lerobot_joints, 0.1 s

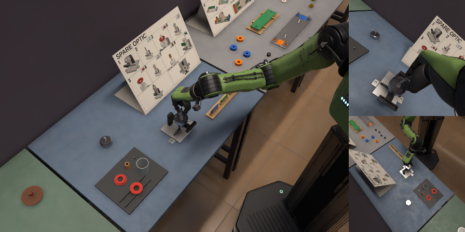R joints 5 30 110 -94 57, 468 -382 140, 0 0 -100, 59 -81 0, 2, tips 15 33 125, 16 56 126, 7 45 70, -10 41 62. Torso joints 845. Base. Camera 770 363 1157, -21 -57 -79, -94 35 0
{"j1.pos": 5.2, "j2.pos": 30.5, "j3.pos": 110.3, "j4.pos": -94.3, "j5.pos": 57.1, "grip.pos": 3, "thumb_x.pos": 15.0, "thumb_y.pos": 32.9, "thumb_z.pos": 124.7, "index_x.pos": 16.2, "index_y.pos": 56.0, "index_z.pos": 125.7, "middle_x.pos": 6.8, "middle_y.pos": 44.6, "middle_z.pos": 69.8, "ring_x.pos": -10.0, "ring_y.pos": 41.1, "ring_z.pos": 61.6, "t1.pos": 845.4, "forward.pos": 0.0, "left.pos": 0.0, "turn_left.pos": 0.0}

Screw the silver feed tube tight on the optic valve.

{"j1.pos": 5.3, "j2.pos": 30.5, "j3.pos": 110.3, "j4.pos": -94.3, "j5.pos": 57.1, "grip.pos": 8, "thumb_x.pos": 16.0, "thumb_y.pos": 27.9, "thumb_z.pos": 124.7, "index_x.pos": 15.2, "index_y.pos": 61.0, "index_z.pos": 125.7, "middle_x.pos": 6.8, "middle_y.pos": 44.5, "middle_z.pos": 69.0, "ring_x.pos": -10.0, "ring_y.pos": 41.1, "ring_z.pos": 61.7, "t1.pos": 845.4, "forward.pos": 0.0, "left.pos": 0.0, "turn_left.pos": 0.0}
